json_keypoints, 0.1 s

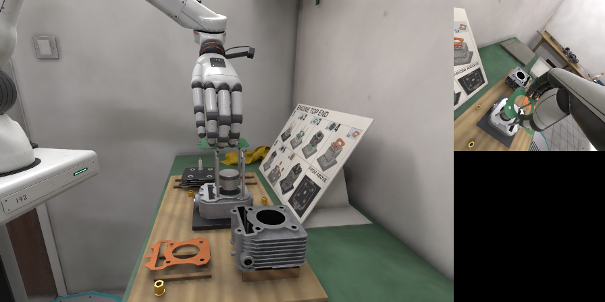R 576 147 1023, -4 -1 -100, 37 -93 -1, 60, tips 24 31 178, 30 110 178, 5 114 180, -18 120 173, -39 124 155. Base. Camera 686 -410 1144, -18 94 -28, 98 18 -1
{"arm": {"points": [580.7, 147.6, 1142.8, 561.1, 183.8, 1023.3, 590.9, 109.9, 1022.6], "thumb": [23.7, 30.9, 178.1], "index": [30.2, 110.2, 178.1], "middle": [4.9, 113.7, 179.9], "ring": [-17.6, 120.1, 172.7], "little": [-39.4, 123.6, 155.0]}, "base": [0.0, 0.0, 0.000]}

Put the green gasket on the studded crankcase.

{"arm": {"points": [582.4, 148.3, 1140.0, 564.5, 178.1, 1020.6, 588.8, 117.8, 1019.6], "thumb": [24.6, 41.8, 176.5], "index": [30.2, 105.3, 177.8], "middle": [4.8, 109.1, 179.2], "ring": [-17.7, 120.5, 172.7], "little": [-39.1, 123.7, 154.8]}}
